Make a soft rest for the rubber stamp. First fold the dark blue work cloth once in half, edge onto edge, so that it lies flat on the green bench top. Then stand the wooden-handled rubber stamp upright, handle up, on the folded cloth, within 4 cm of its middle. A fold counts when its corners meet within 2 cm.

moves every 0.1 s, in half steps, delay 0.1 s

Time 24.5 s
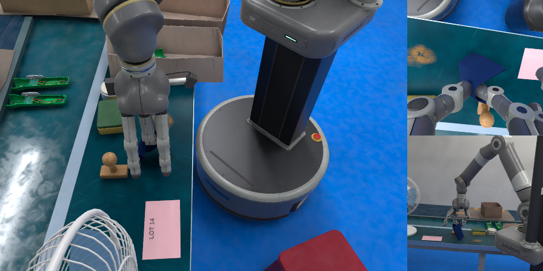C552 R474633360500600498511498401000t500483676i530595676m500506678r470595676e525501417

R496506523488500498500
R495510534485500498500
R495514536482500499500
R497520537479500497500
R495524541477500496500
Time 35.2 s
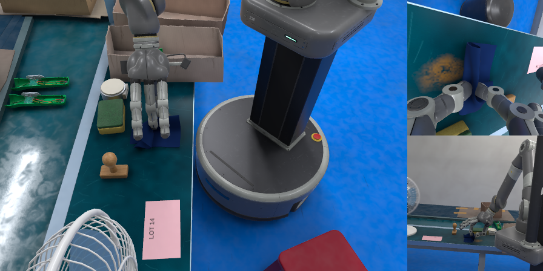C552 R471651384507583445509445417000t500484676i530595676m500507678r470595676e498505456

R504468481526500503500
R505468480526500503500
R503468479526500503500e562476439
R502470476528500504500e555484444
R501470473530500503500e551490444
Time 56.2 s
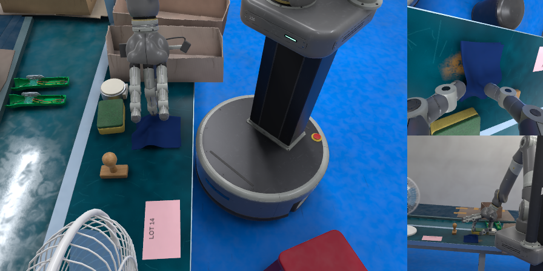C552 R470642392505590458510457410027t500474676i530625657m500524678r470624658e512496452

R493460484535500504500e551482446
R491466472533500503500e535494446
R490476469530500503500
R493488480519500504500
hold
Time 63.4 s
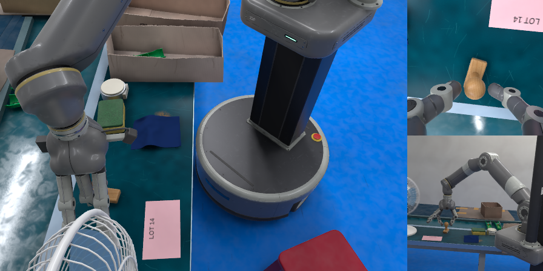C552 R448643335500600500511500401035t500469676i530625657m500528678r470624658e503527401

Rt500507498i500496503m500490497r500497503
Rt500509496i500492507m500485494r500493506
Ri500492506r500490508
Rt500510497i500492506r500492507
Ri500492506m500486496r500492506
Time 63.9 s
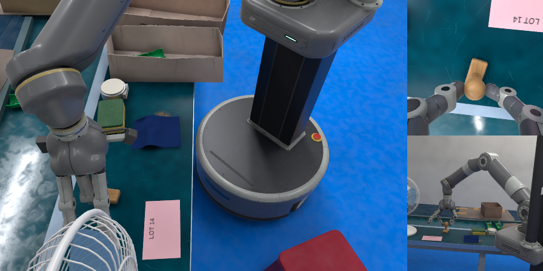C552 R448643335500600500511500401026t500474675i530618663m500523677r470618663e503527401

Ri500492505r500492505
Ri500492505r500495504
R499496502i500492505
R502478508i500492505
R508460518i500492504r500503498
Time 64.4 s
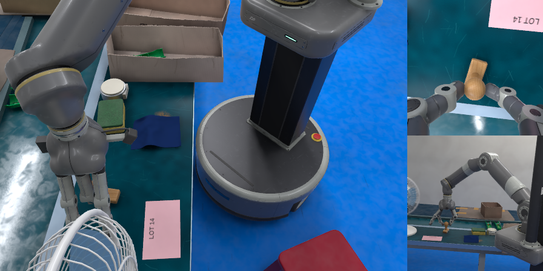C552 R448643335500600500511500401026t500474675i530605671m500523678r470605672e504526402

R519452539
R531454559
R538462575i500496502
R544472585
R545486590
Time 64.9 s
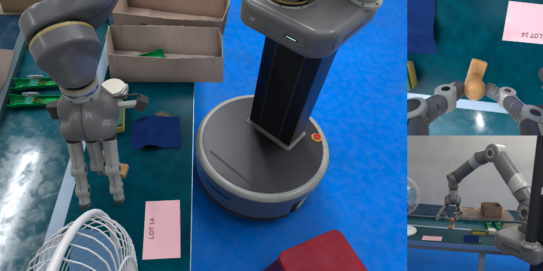C552 R454632347500600499511499401026t500474675i530598675m500523678r470606672e510512412

R544496592
R544508588
R540518583
R534530570
R527536557
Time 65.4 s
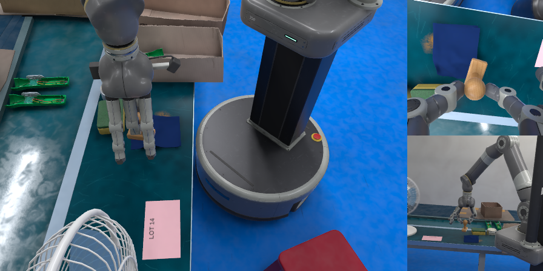C552 R467633373500600499511499401026t500474675i530595677m500523678r470606672e519498427

R519538536
R511536520
R506528510
R501520505
hold
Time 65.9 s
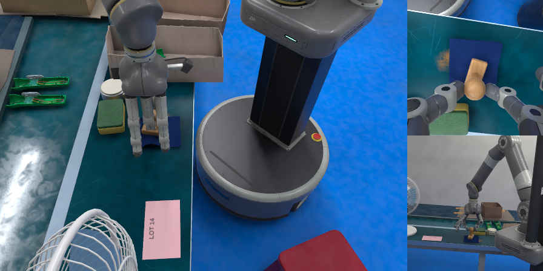C552 R471642381500600500511500401026t500474675i530595677m500523678r470606672e517499427

hold
hold
R500500500
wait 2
Rt500505498m500491497r500501499
Rt500501500m500498500r500501500
Rt500499500m500501500r500501500
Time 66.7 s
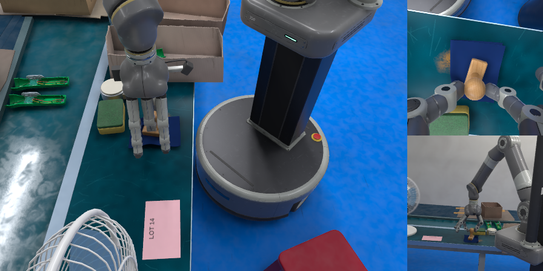C552 R471643381500600500511500401026t500473675i530595677m500523678r470605673e517500427

Rt500498500m500503500
Rt500496500m500503500
Rt500493500i500505497m500507500r500503498
Rt500492500i500517491m500509500r500511492
Ri500523486m500507500
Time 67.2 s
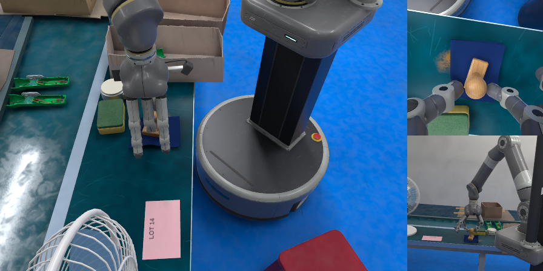C552 R471643381500600500511500401038t500468676i530597675m500529678r470607671e517500427

Rr500514489
Ri500513490
R500494500i500509493r500509492
R500478500i500506495r500508493
R501458498i500503497r500505496
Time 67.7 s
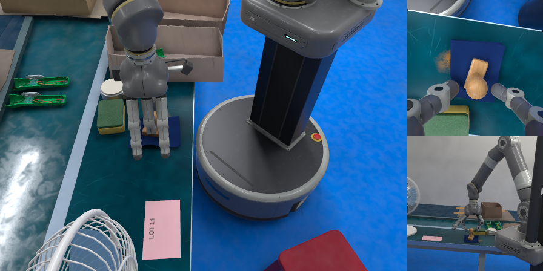C552 R471642381500600500511500401048t500464676i530621660m500534678r470618663e518499427

R500438496r500505496
R499426493i500501499r500504496
R501420489
R503426483
R503438479r500504496
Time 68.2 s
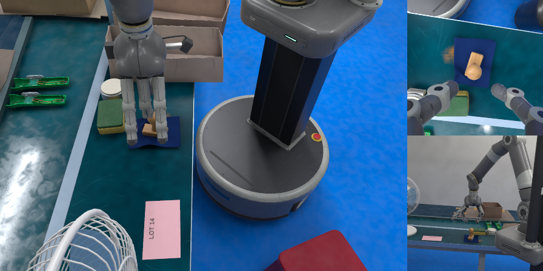C552 R471623379500600500511500401048t500463676i530625657m500534678r470621660e527493434

R502456480r500503497
R500478491
hold
Rr500503497
hold
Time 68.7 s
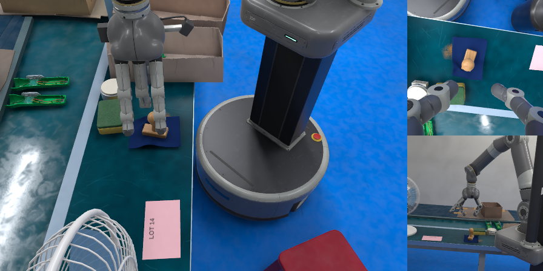C552 R471615376500600500511500401048t500463676i530625657m500534678r470620661e529492435

Rr500503497
Rr500503497
Rr500503497
Rr500506494
hold
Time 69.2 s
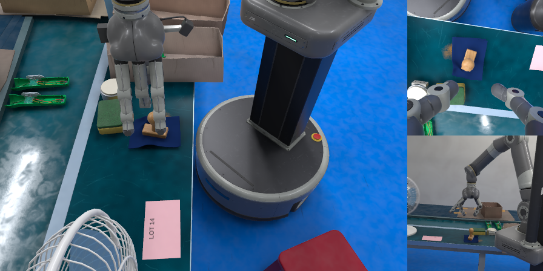C552 R471615376500600500511500401048t500463676i530625657m500534678r470617663e529492435

hold
hold
hold
hold
hold
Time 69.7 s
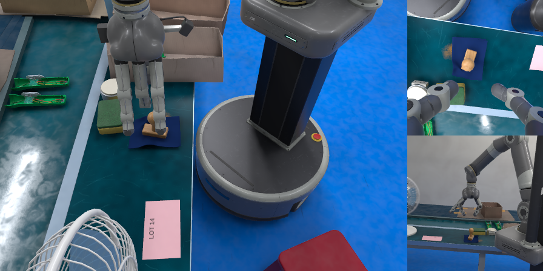C552 R471615376500600500511500401048t500463676i530625657m500534678r470618663e529492435

done
